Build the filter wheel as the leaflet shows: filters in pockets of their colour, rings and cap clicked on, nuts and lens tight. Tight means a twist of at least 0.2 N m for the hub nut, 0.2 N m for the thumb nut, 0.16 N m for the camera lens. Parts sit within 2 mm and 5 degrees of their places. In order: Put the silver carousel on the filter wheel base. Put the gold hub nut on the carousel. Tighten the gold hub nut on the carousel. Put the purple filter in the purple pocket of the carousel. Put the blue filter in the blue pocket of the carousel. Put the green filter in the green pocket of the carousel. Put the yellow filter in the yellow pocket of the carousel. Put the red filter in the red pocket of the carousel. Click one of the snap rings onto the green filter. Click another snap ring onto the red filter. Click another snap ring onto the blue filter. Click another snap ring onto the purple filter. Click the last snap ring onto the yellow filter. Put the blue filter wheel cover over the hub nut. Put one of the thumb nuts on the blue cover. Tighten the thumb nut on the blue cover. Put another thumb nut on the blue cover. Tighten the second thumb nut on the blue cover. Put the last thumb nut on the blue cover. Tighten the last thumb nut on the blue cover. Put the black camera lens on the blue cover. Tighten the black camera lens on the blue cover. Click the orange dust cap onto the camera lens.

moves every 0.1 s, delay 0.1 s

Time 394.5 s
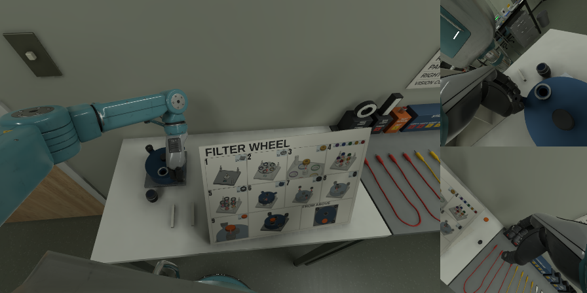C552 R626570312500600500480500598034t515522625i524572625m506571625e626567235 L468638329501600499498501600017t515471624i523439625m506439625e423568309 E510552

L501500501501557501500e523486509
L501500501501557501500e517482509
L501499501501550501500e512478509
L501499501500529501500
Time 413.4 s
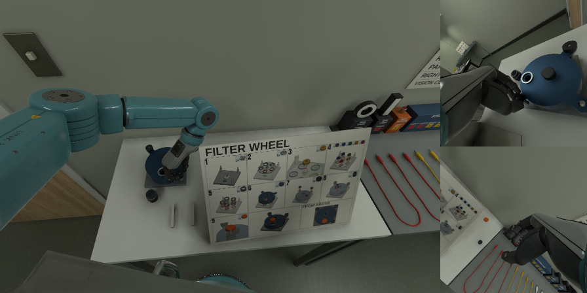C552 R627570312500600500479500598034t515522625i524572625m506571625e626567235 L468638330501600500579499562017t515469625i524438626m507437625e433563313 E510552

L501499500500510501500
hold
hold
hold
L500499500500499500500t499490497i499506498m499506498
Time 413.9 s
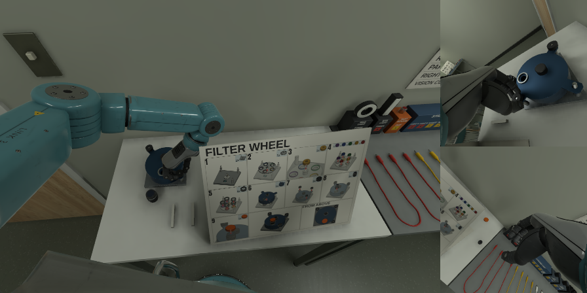C552 R627570312500600500479500598034t515522625i524572625m506571625e626567235 L468638330500600500588500548017t515469625i524438626m507437625e434561313 E510552

L500499500500496500500t500496499i499502499m500502499
L500499500500488500500t500501500i500499500m500499500
L500499500500479500500e499500500
L500499500500464500500t500502500i500498500m500499500
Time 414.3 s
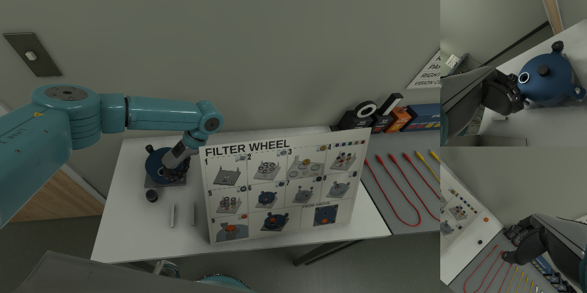C552 R626570312500600500479500598034t515522625i524572625m506571625e626567235 L468638330500600500581500558020t515471625i524437626m507435626e434561313 E510552

L500499500500451500500t501502500i500498500m500498500
L500500500500445500500t501505500i500496500m500496500
L499501500500444500500t500503500i499496500e474506493
L499501500500444500500i499498500m500498500
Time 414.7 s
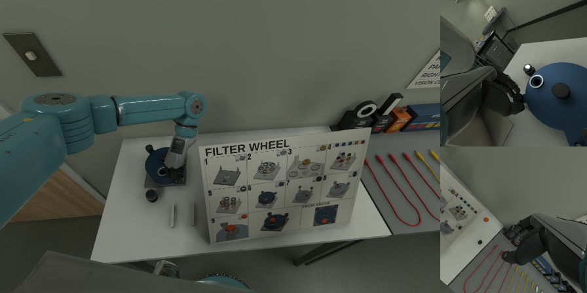C552 R626570312500600500479500598034t515522625i524572625m506571625e626567235 L468638330500600500523500597026t515474625i525433626m507432626e430564312 E510552

L499500500500444500500
L499500500500444500500e454502483
L499500500501444499500
L500500499501444499500
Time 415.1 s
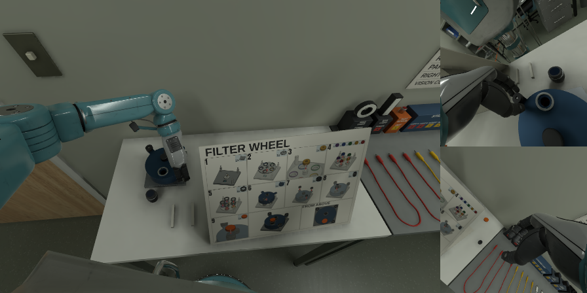C552 R626570312500600500479500598034t515522625i524572625m506571625e626567235 L468638330499600500443499582028t515475625i524432626m507431626e414566307 E510552

L500500499500444499500e455495474
L500500499500447499500
L499501499501451500500
L499501499501456500500
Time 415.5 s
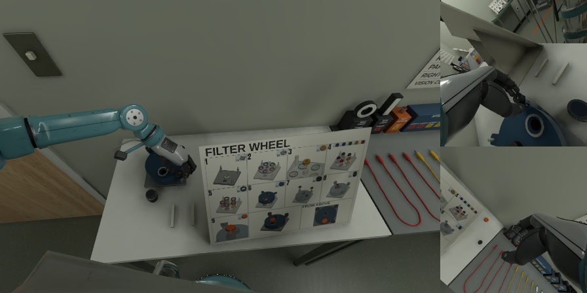C552 R626570312500600500479500598034t515522625i524572625m506571625e626567235 L468638330499600500401499516028t515475625i524432626m507431626e395564297 E510552

L501500498501461499500
L502499497500464498500e487508482
L502500497500463499500e491523476
L500500499500459500500e497534473
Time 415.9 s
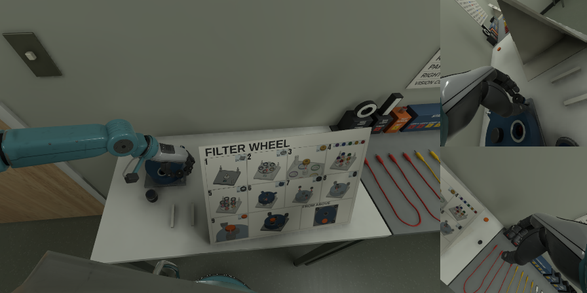C552 R626570312500600500479500598034t515522625i524572625m506571625e626567235 L468638329500600500409499459028t515475625i524432626m507431626e387563290 E510552

L501500501500456500500e504541473
L500500501501451500500
L500500501501448500500
L500499501501464500500
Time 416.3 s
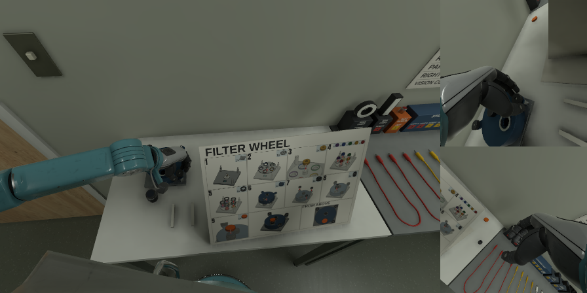C552 R626570312500600500479500598034t515522625i524572625m506571625e626567235 L468638330500600499454500411028t515475625i524432626m507431626e389579279 E510552

L500500500501485500500
hold
hold
hold
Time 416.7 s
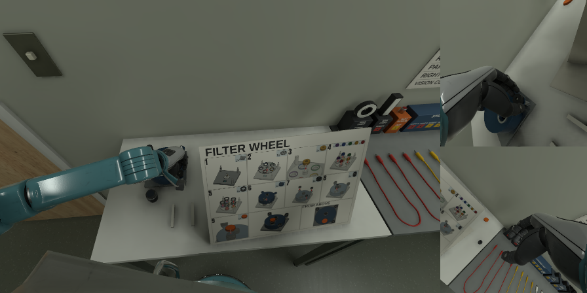C552 R627570312500600500479500598034t515522625i524572625m506571625e626567235 L468638330501600500475501403028t515475625i524432626m507431626e393585277 E510552

hold
hold
L500501500
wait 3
L500500500500504501500t500493500i500506500m500506500
L499500500500509501500
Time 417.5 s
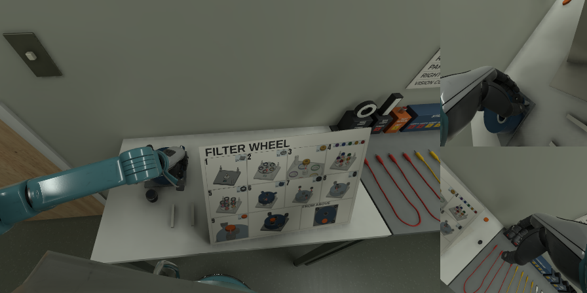C552 R626570312500600500479500598034t515522625i524572625m506571625e626567235 L468638330500600500474501403028t515475625i524432626m507431626e393586277 E510552

L499500501500517500500t500493500i500506500m500506500
L499500501500525500500t500499499i500504499m500507499
L500501500499536500500t500494498i500503499m500503499
L500501500499545500500t500489497i499504499m500503498
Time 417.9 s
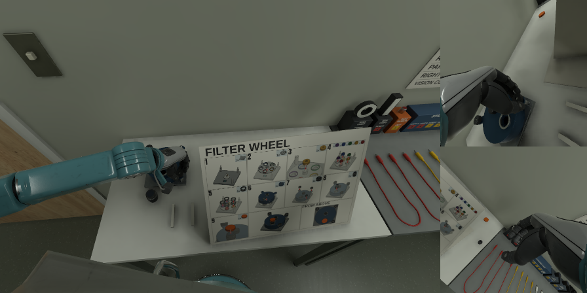C552 R626570312500600500479500598034t515522625i524572625m506571625e626567235 L468638330499600500447500415019t516472625i524437626m507438626e390581278 E510552

L499501500499546499500t501485496i499506498m499504497e493469519
L499500500499542499500
L499500501500540500500t500487496m500505498
L500500502500541500500
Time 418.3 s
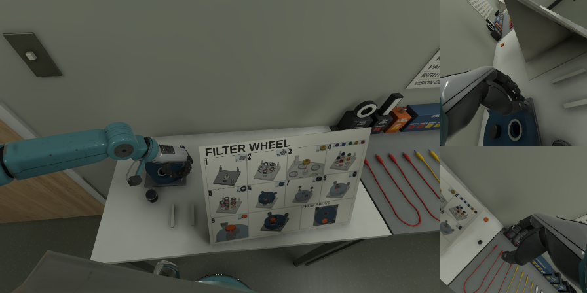C552 R626570312500600500480500598034t515522625i524572625m506571625e626567235 L468638330499600500407499464017t516469624i524437626m506437625e387569285 E510552

L500500501500542499500
L500499501499545499500
L501500501499550500500
L501500501500555500500
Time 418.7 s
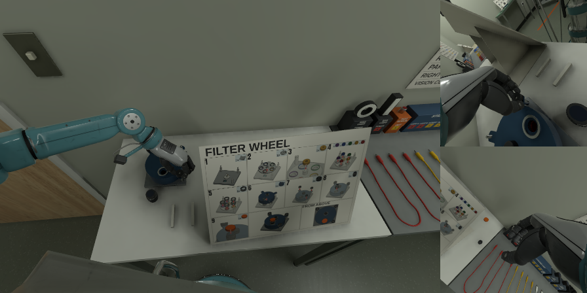C552 R626570312500600500480500598034t515522625i524572625m506571625e626567235 L468638330500600500404500528017t516469624i524437626m507437625e394569293 E510552

L501499500500556500500
L501499500500556501500
L501499500500556501500e547491526
L501499500500556501500
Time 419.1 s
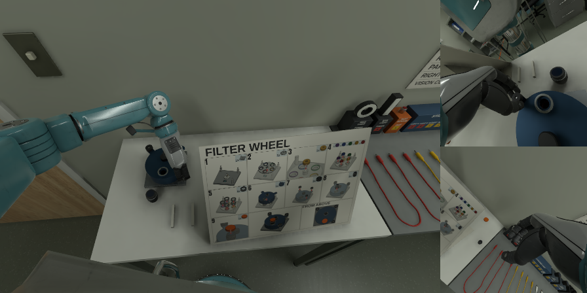C552 R626570312500600500480500598034t515522625i524572625m506571625e626567235 L468638330501600500454500589017t516469624i524437625m507437625e412571303 E510552

L500499500500556501500
L500499500500556502500e535492511
L500499500501556502500
L501499500501556501500e520486508
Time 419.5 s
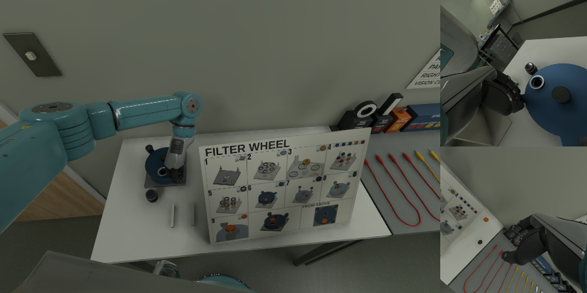C552 R626570312500600500480500598034t515522625i524572625m506571625e626567235 L468638330501600500534500594017t516469624i524437625m507437625e428567310 E510552

L500499500500555501500e514480509
L500499500500545501500e510479509
L500499501500523501500
L500499501500506500500
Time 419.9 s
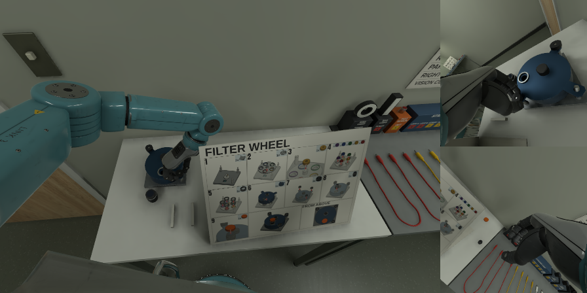C552 R626570312500600500479500598034t515522625i524572625m506571625e626567235 L468638330500600500587500549017t515469624i524437625m507437625e435560313 E510552

hold
hold
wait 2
L499499500500498500500t500494499i499504499m500504499
L499499500500495500500t500499500i500501500m500501500
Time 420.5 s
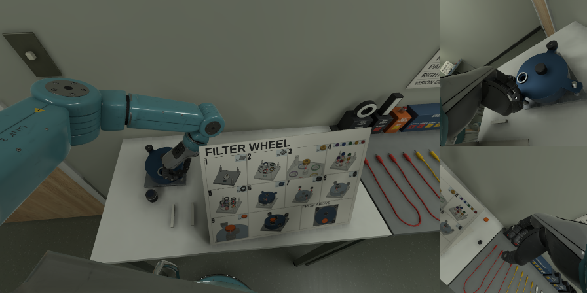C552 R626570312500600500479500598034t515522625i524572625m506571625e626567235 L468638330500600500588500547017t515469624i524437625m507437625e435559314 E510552

L500499501500488500500t500501500i500499500m500499500
L500499501500479500500t500501500i500498500m500498500
L500500500500464500500t501502500i500497500m500498500
L500500500500451500500t501502500i500497500m500498500e489506496
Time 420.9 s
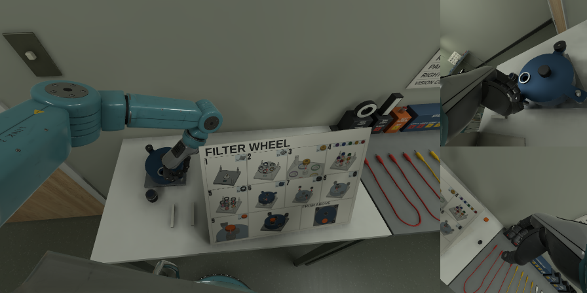C552 R626570312500600500480500598034t515522625i524572625m506571625e626567235 L468638330500600500578500562021t514471625i524436626m507435626e434560313 E510552

L500500500500445500500t500503500i500497500m500497500
L500500500500443500500m500498500
L499501500500443499500e465505491
L499501500500444499500m500500499
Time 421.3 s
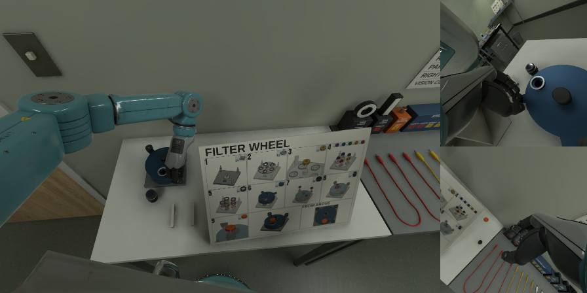C552 R626570312500600500479500598034t515522625i524572625m506571625e626567235 L468638330499600500512500599027t515474625i524433626m507432626e427564311 E510552

L500500500500444499500
L500500499500444500500e452500480
L499500499500444500500
L499500499501445499500
